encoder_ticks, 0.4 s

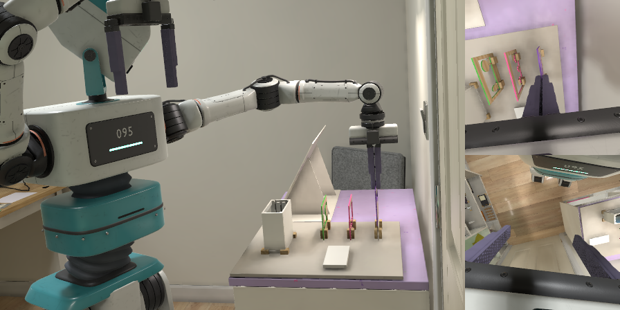R joints 141 17 -82 80 -41 116 -101, 300 -55 1348, 0 0 -100, 0 100 0, 128. L joints 112 66 -122 54 104 -86 -82, 474 610 996, 0 0 -100, 92 39 0, 2. Torso joints 400. Base. Camera 1144 -856 1396, -62 77 -18, 79 61 -9
3656,2237,1115,2958,1585,3365,898,128,3324,2793,665,2662,3231,1068,1117,2,400,0,0,2048

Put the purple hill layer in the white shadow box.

3656,2237,1115,2958,1584,3364,899,128,3374,2775,694,2629,3208,984,1107,0,401,0,0,2048
